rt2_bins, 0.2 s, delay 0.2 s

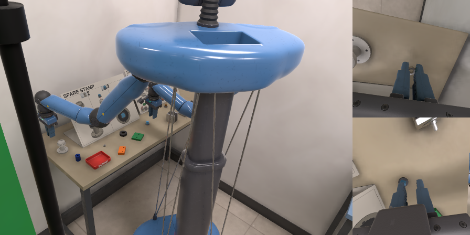R 469 96 924, 8 -1 -100, -83 -55 -6, 21. L 394 662 900, 5 0 -100, 81 59 4, 12. Base. Camera -890 380 1782, 81 -26 -53, -26 -96 8

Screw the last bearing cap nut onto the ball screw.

0 128 128 128 128 129 128 198 128 128 128 128 128 128 255 128 128 128
